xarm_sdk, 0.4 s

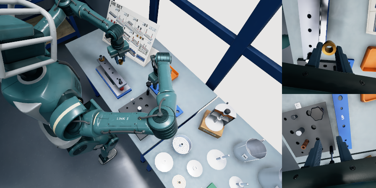R 461 -257 1051, 0 0 -100, 99 -11 0, 34. L 424 14 1045, 1 1 -100, 97 -25 0, 30. Base. Camera 74 -529 1808, 33 34 -88, 73 -68 1
right.set_servo_cartesian([460.9, -257.2, 1050.7, 179.8, -0.2, 83.6])
right.set_gripper_position(260)
left.set_servo_cartesian([423.7, 13.7, 1044.7, 179.8, -0.4, 75.6])
left.set_gripper_position(230)
base.move(0.0, 0.0, 0.0)

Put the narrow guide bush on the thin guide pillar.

right.set_servo_cartesian([460.6, -257.1, 1051.0, 179.8, -0.2, 83.6])
left.set_servo_cartesian([366.0, -54.7, 1037.8, 179.8, -0.3, 83.1])
left.set_gripper_position(0)
base.move(-0.1, -0.1, 0.0)
